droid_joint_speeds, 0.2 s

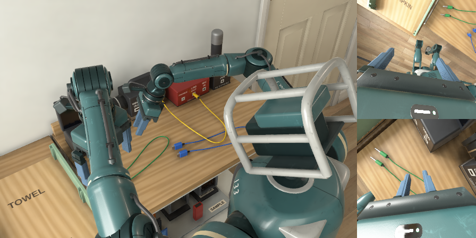R joints 105 33 -100 86 103 -64 -1, 568 -89 102, 26 33 -91, 79 -61 0, 32. L joints -11 144 46 92 146 -104 38, 347 231 360, 0 0 -100, 0 -100 0, 110. Torso joints 252. Base. Camera -124 591 988, 46 -59 -66, -80 -60 -1

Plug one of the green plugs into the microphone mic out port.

[-0.15, -0.23, 0.14, -0.14, 0.12, -0.05, -0.53, 0.71, 0.00, 0.00, 0.00, 0.00, 0.00, 0.00, 0.00, 0.00, 0.000, 0.000, 0.000, 0.00]
